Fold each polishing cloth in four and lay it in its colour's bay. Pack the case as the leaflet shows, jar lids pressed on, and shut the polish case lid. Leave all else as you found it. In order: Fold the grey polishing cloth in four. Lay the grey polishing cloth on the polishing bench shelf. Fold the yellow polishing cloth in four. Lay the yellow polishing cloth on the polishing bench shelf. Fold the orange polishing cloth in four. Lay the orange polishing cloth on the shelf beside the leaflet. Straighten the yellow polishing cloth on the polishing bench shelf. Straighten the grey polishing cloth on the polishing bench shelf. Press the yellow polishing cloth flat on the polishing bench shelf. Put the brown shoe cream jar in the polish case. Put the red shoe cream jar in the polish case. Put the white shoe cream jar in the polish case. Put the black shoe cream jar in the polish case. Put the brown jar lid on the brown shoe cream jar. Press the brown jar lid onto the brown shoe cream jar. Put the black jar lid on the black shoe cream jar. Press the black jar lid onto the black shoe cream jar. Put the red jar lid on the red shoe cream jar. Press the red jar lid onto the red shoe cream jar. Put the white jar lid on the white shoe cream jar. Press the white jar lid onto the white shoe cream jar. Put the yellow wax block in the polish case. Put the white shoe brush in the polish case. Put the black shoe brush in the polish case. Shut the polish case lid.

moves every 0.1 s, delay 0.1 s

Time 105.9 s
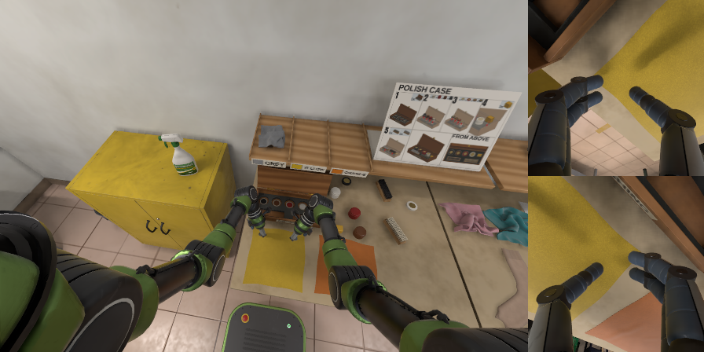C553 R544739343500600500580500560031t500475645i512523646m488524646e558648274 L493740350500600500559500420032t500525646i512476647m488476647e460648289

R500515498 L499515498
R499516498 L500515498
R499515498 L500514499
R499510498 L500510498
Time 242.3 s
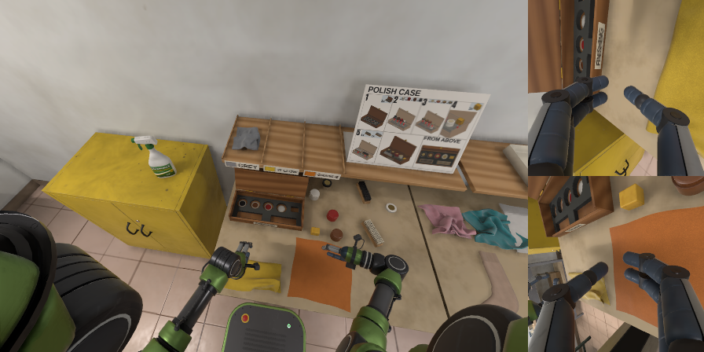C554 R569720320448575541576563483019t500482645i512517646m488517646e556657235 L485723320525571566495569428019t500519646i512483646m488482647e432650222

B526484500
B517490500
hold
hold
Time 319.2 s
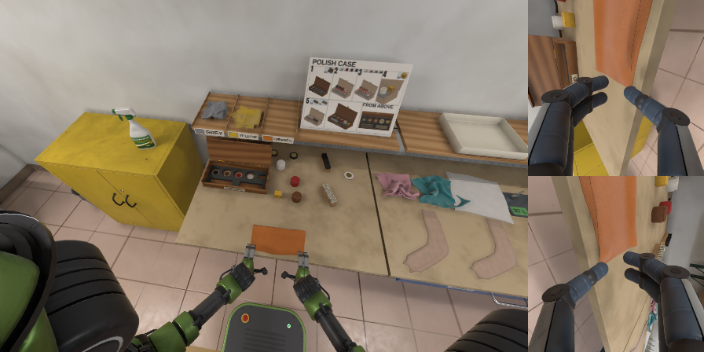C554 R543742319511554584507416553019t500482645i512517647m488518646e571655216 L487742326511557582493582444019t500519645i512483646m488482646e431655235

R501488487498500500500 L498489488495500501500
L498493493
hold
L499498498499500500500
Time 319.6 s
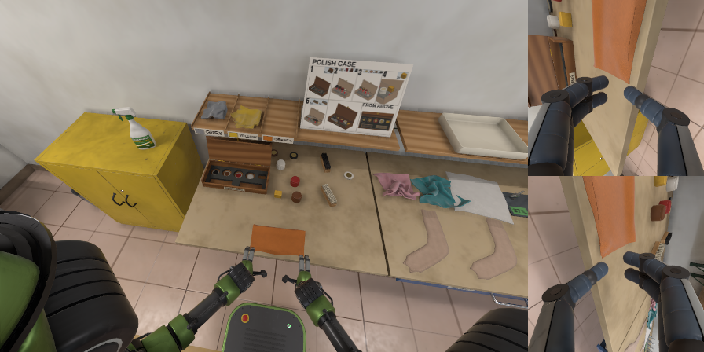C554 R543739315511555583507417555019t500482645i512517647m488518646e575653212 L486739322510561579492579440019t500519645i512483646m488482646e428654233

L500499499
hold
hold
R500499499500499500500t500491500i500509500m500509500 L501498501498497497500t500509500i500491500m500491500
R500500498501498501500t500483500i500517500m500517500 L503496502496493495500t500518500i500482500m500483500
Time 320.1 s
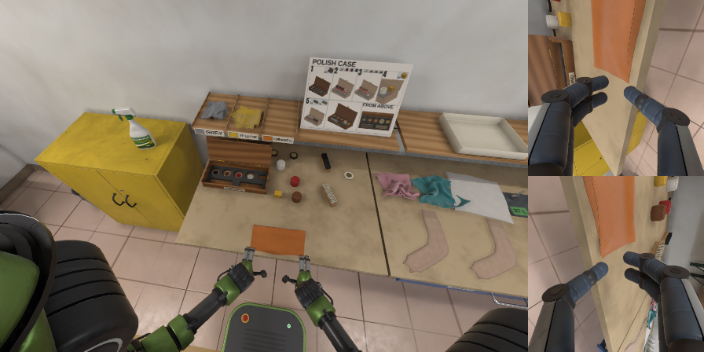C554 R543739315511555583507417555019t500482645i512517647m488518646e575653211 L486739322510561578492579439019t500519645i512483646m488482646e428654233

R500500497 L505493504494489492500t500525500i500475500m500476500
R501500496502497502500 L507491505492485490500t500527500i500472500m500472500
R501500495502497502500t500496500 L508490506490483488500t500528500i500472500m500471500
R501500495502496502500 L509490506490483487500t500523500i500476500m500475500
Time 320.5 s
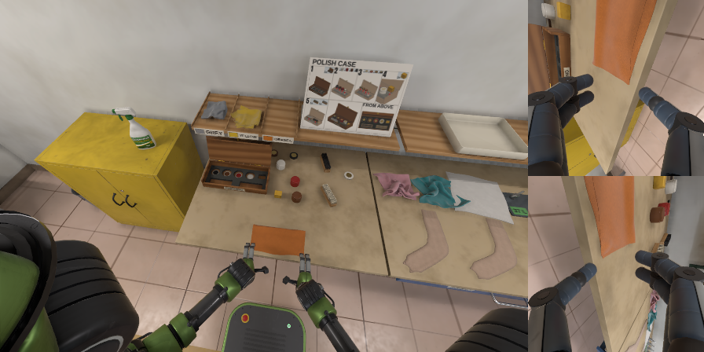C554 R543739314508555583507416554050t500466645i512533647m488533646e575653210 L487737323507565576504575435064t500542646i512460647m488461647e430655233

R501499495502496502500 L508490506490483487500
R501499496502496502500 L508490506490482487500
R501500495 L509489507489482487500
R501501495501497502500 L509489506489482487500
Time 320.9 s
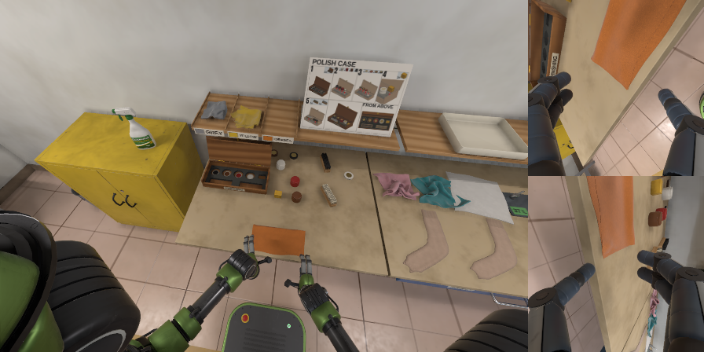C554 R543739313504553585507415553052t500465645i512534647m488534646e575652207 L490734325503572569528566430110t500564646i512437647m488436647e433655234

R500501495501496502500 L509489506489482487500
R500500496502496502500 L508489506490482487500
R500500496502496502500 L508489507490482487500
R501500495502496501500 L508490506490482487500
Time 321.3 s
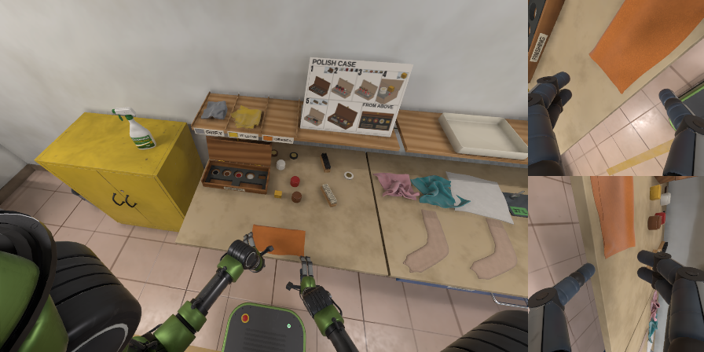C554 R543739311499552585507415552053t500465645i512534647m488534646e574651205 L493731327501580560551551431111t500565646i512436647m488436647e436656236

R501499495502496502500 L508490507490482486500
R501499495502497502500 L508490507490482487500
R500499495502497502500 L508490507490482487500
R500500495502497502500 L509492507490482488500
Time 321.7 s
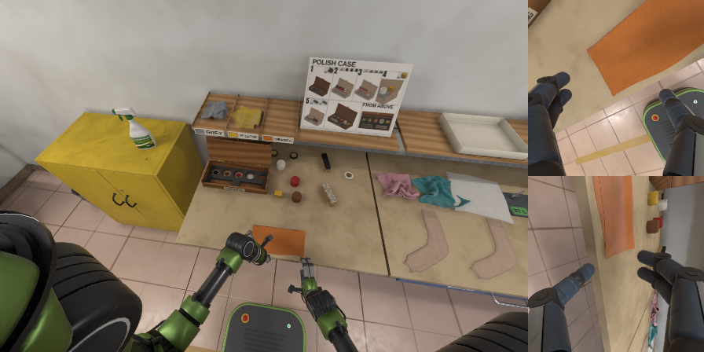C554 R543739310495550586506414550053t500465645i512534647m488534646e573650202 L495728329502586551571535439111t500565646i512436647m488436647e439657238

R501500495502496502500 L511496508490481489500
R501500495502496502500 L512500508491480491500
R501499496502496501500 L513505508491479493500
R500499496502496501500 L514508508491479494500
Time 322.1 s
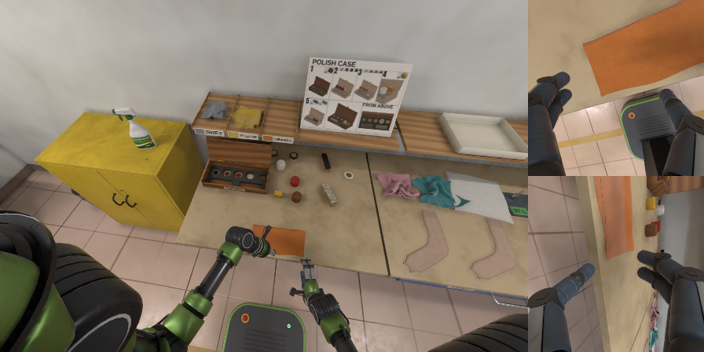C554 R544739308490548587506413549053t500465645i512534647m488534646e571649200 L498726332503591542586519453111t500565646i512436647m488436647e442658241

R500500496501497502500 L515510509491479495500
R501500495501497502500 L516512509491478496500
R501500495502497502500 L515512510491478496500
R500500495502496502500 L515512511491478496500
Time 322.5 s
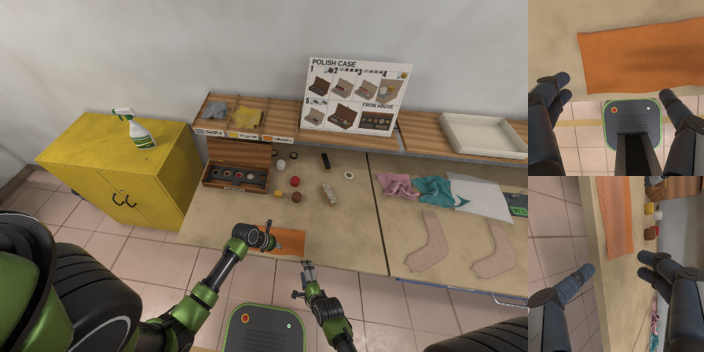C554 R544739307486547587506412548053t500465645i512534647m488534646e568648198 L503730334499595532596510474111t500565646i512436647m488436647e445659247

R500500495502496502500 L515512511491478496500
R500500496502496502500 L516512511491478496500
R501500495502496502500 L516513511491478496500
R501500495 L515513510491478496500
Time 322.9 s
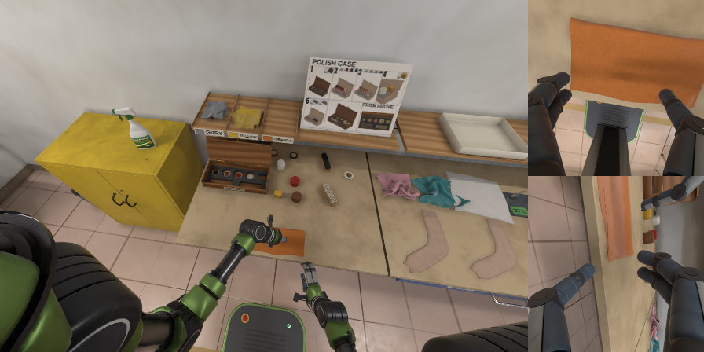C554 R544739306481544588506411546053t500465645i512534647m488534646e565648196 L508734338497598522600504498111t500565646i512436647m488436647e448659254

R501500495501497502500 L514513510492478496500
R500500496502496502500 L514512509492478496500
R500500496502496502500 L515512508491477496500
R500500496502496502500 L515511508491478496500
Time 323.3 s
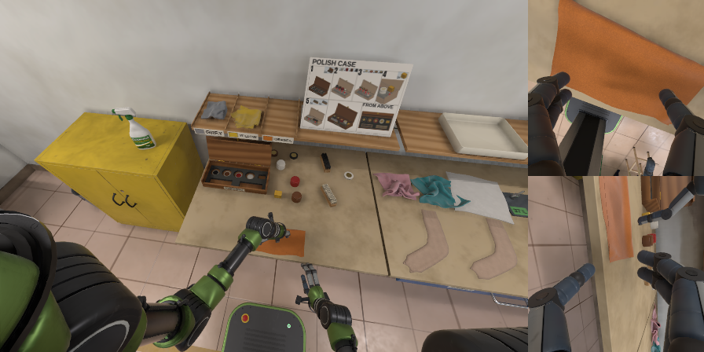C554 R544739304477543587506411545053t500465645i512534647m488534646e560647195 L512739341497599511598501522111t500565646i512436647m488436647e453659261

R500499496 L513510508493481497500
R500499497501498501500 L509508506495486497500
L505505504497491498500
L502502501
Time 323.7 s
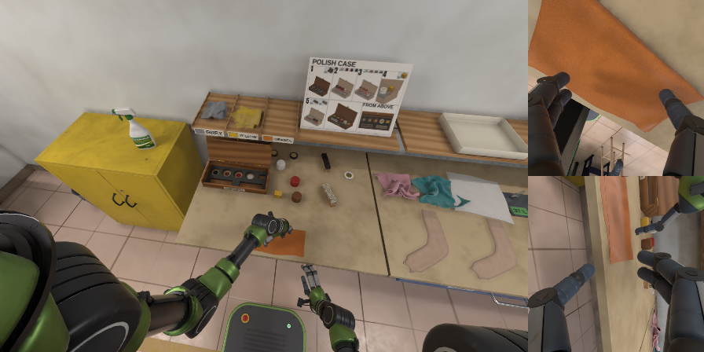C554 R544739303473541587506410544053t500465645i512534647m488534646e555647194 L517742343499600502590500543111t500565646i512436647m488436647e457658266

hold
L500499499500500500500
hold
hold
L500503500
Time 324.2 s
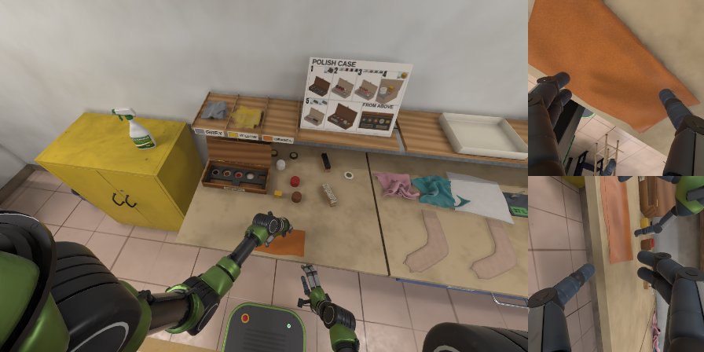C554 R544739303473540587506410544053t500465645i512534647m488534646e555647194 L518743344500600501589500546111t500565646i512436647m488436647e457658267

L500506501
L500510502
L500513502
L499515501
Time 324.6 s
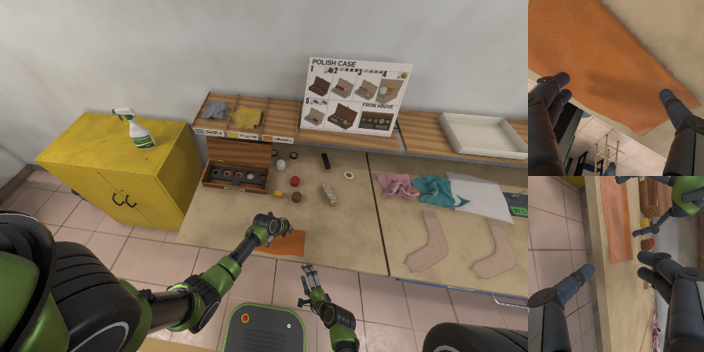C554 R544739303473540587506410544053t500465645i512534647m488534646e554647194 L518745344500600501589500546111t500565646i512436647m488436647e458658268

L499515501
L500513500
L500510500
hold
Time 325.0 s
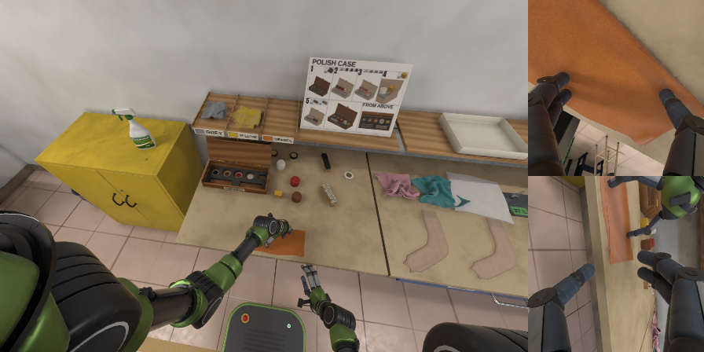C554 R544739303473540587506410544053t500465645i512534647m488534646e555647194 L518749345500600500589500546111t500565646i512436647m488436647e459657270

hold
L499502500500503500500m500501500
L499501501500506500500t500501499
L499501501500510500500
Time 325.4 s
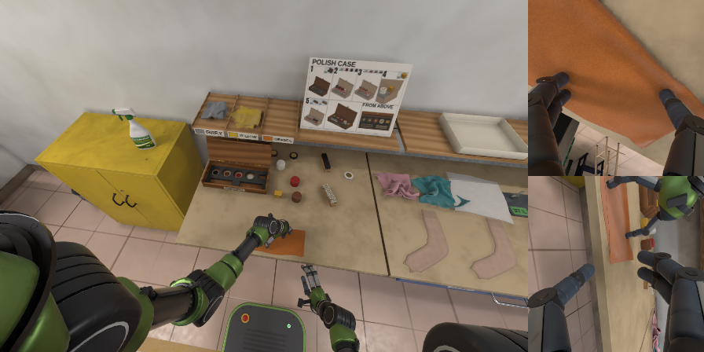C554 R544739303473540587506410544053t500465645i512534647m488534646e555647195 L518750345500600501589500545112t500565646i512436647m488435646e460657272

L500501502500513500500
L500501503500515500500
L500500503500516499500
L500500502500516499500
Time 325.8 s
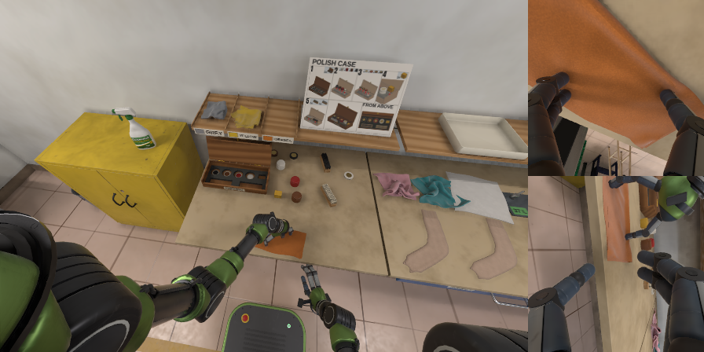C554 R544739303473540587506410544053t500465645i512534647m488534646e555647194 L518750346499600500594500535113t500565645i512436647m488435646e461657274

L500500502500516499500m500502500
L500500502500516500500
L499501502500516500500
L499501502500516500500t500500501m500501501
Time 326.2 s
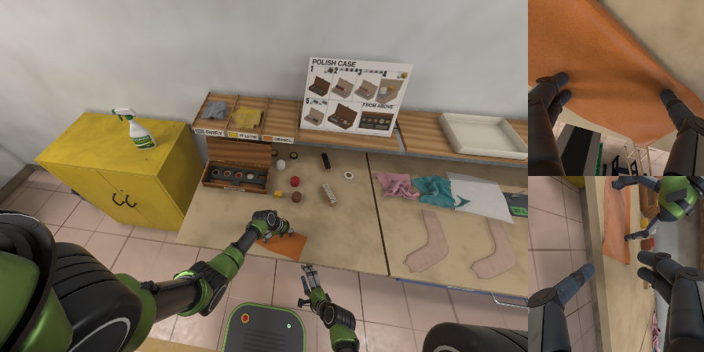C554 R544739303473540587506410544053t500465645i512534647m488534646e555647194 L518750347500600500598500518112t500565645i512436646m488436646e462656277

L499501502500516499500
L499500502500516499500
L499501502500516500500
L500501502500516500500t500499500
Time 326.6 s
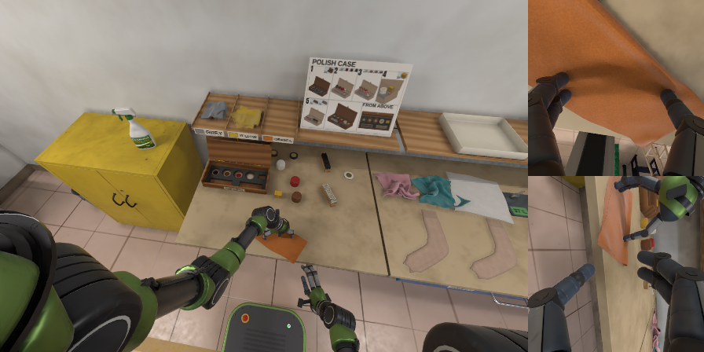C554 R544739303473540587506410544053t500465645i512534647m488534646e554647194 L518750348500600501600500498113t500566646i512436647m488436647e463655280

L500501502500516500500
L500501502500516500500
L499501502500516500500
L499501500500516500500
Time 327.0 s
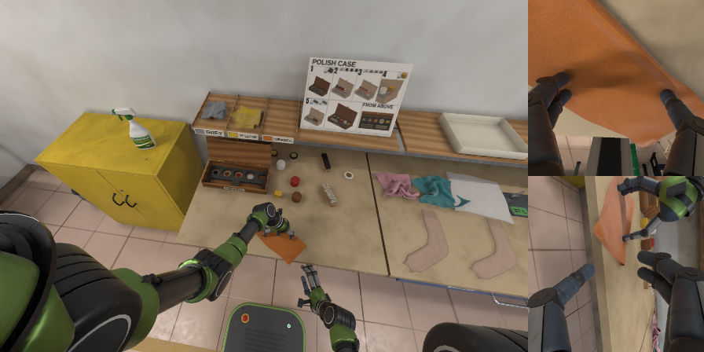C554 R544739303473540587506410544053t500465645i512534647m488534646e555647194 L518750349500600501598500481112t500565645i512436647m488436647e465653284

L499501500499516500500
L499501499499516500500t500499500
L499501498500516500500
L499501498500516500500
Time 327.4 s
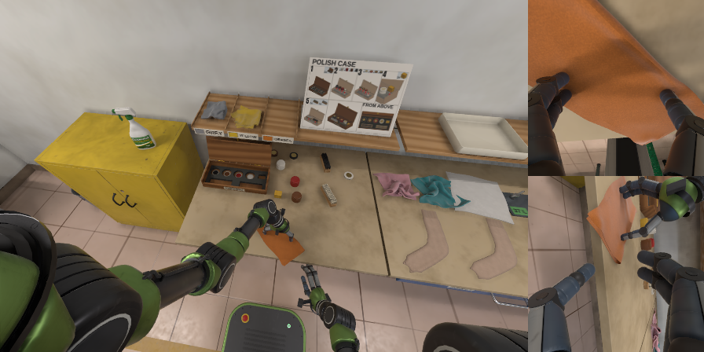C554 R544739303473540587506410544053t500465645i512534647m488534646e555647194 L518750349500600501593500464112t500565645i512436647m488436647e467651289

L499501497500516500500
L499501497500516500500
L498501497500516500500
L498501497500516500500
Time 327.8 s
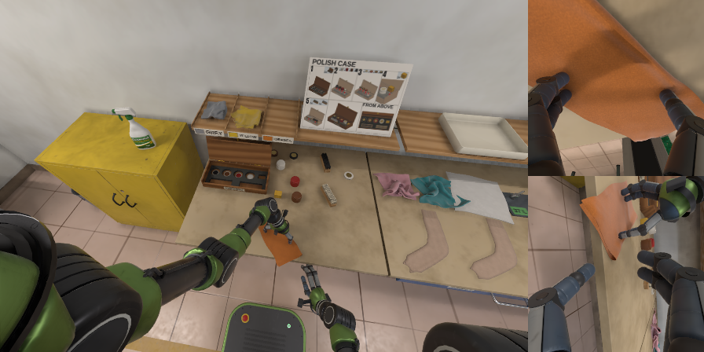C554 R544739303473540587506410544053t500465645i512534647m488534646e554647194 L518750349500600501586501449112t500565645i512436647m488436647e468650292

L498500497499516500500
L499500498499516500500
L498500498500516500500
L499501498500516500500t500500501
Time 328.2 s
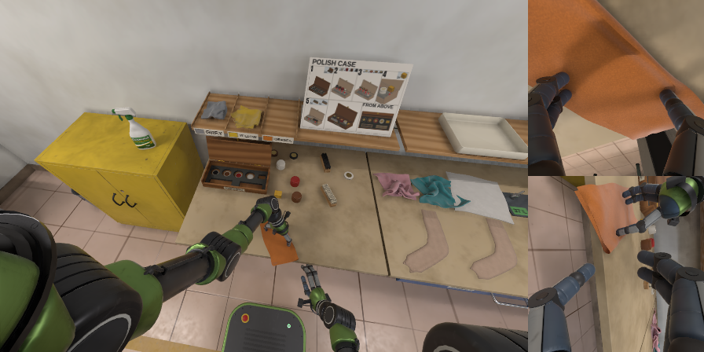C554 R544739303473540587506410544053t500465645i512534647m488534646e554647194 L518750348500600501576500435112t500565645i512436647m488436647e470648295

L498501497500516500500
L498501496499516500500m500501500
L498501496500516500500
L499501496500516500500t500499500
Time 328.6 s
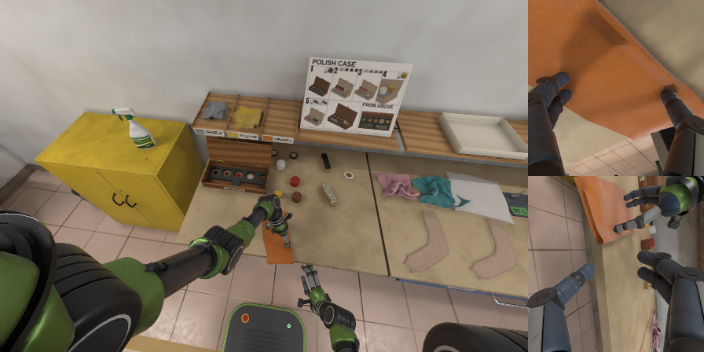C554 R544739303473540587506410544053t500465645i512534647m488534646e554647194 L518750348501600500563500423113t500566646i512436647m488436647e472645298

L499501497500516500500
L499500497500514501500
L498500497500511501500t500499500
hold
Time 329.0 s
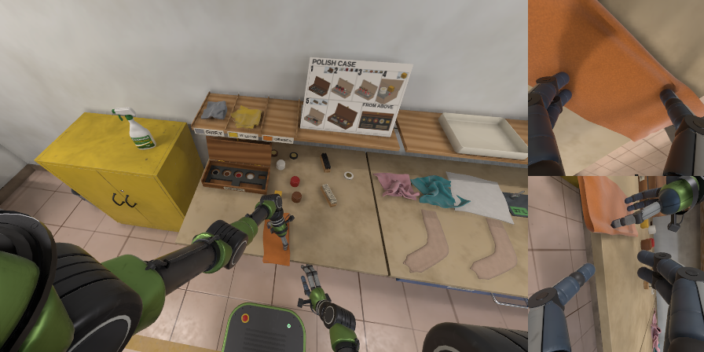C554 R544739303473540587506410544053t500465645i512534647m488534646e554647194 L517750347501600501551500414112t500566646i512436647m488436646e474643301

Lt500499500
hold
hold
hold
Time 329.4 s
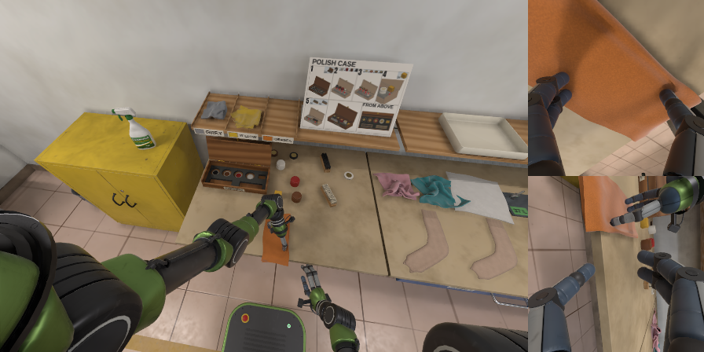C554 R544739303473540587506410544053t500465645i512534647m488534646e554647194 L517750347500600500546500411112t500565646i512436647m488436647e475642302

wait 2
L499500497
L499500495
L499501493
L498500493
L498494494t500501500
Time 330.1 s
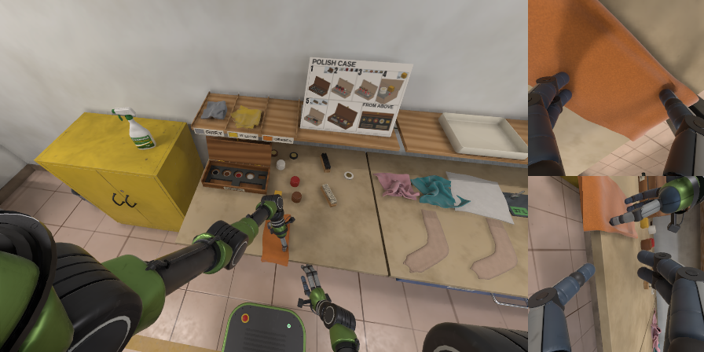C554 R544739303473540587506410544053t500465645i512534647m488534646e554647194 L517750346500600500546500411111t500564646i512436647m488436647e475643300

L499488497
L500482499m500499500
L500480499m500499500
L499485499
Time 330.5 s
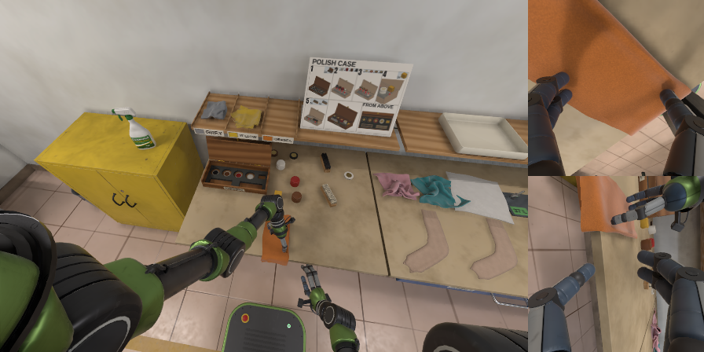C554 R544739303473540587506410544053t500465645i512534647m488534646e554647194 L517747345500600500546500411112t500565646i512436647m488436647e472646296

hold
hold
hold
hold
